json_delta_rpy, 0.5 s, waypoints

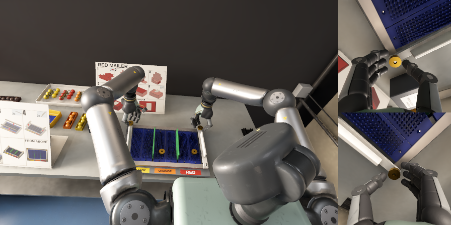R 627 -64 50, -6 -1 -100, 69 72 -4, 36, tips 0 -27 145, 23 22 146, 0 27 147, -23 22 146. L 633 329 50, -7 0 -100, -86 50 7, 36, tips 0 27 144, 23 -22 146, 0 -27 147, -23 -23 146. Base. Camera -83 214 806, 73 -9 -68, -2 -99 11

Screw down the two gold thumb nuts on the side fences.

{"right": {"position": {"x": -1.1, "y": -0.6, "z": -0.7}, "rotation": {"roll": 3.0, "pitch": -1.3, "yaw": 59.4}, "grip": 0.26, "thumb": {"thumb_x": 0.0, "thumb_y": 1.3, "thumb_z": 0.2}, "index": {"index_x": 0.0, "index_y": 1.3, "index_z": 0.2}, "middle": {"middle_x": 0.0, "middle_y": -1.7, "middle_z": 0.1}, "ring": {"ring_x": 0.0, "ring_y": 1.3, "ring_z": 0.2}}, "left": {"position": {"x": -0.9, "y": 1.6, "z": -0.9}, "rotation": {"roll": 3.4, "pitch": -2.4, "yaw": 59.1}, "grip": 0.26, "thumb": {"thumb_x": 0.0, "thumb_y": -0.5, "thumb_z": 1.0}, "index": {"index_x": 0.0, "index_y": -2.0, "index_z": 0.4}, "middle": {"middle_x": 0.0, "middle_y": 2.5, "middle_z": 0.1}, "ring": {"ring_x": 0.0, "ring_y": -1.1, "ring_z": 0.4}}, "base": {"forward": 0.0, "left": 0.1, "turn_left": 0.0}}
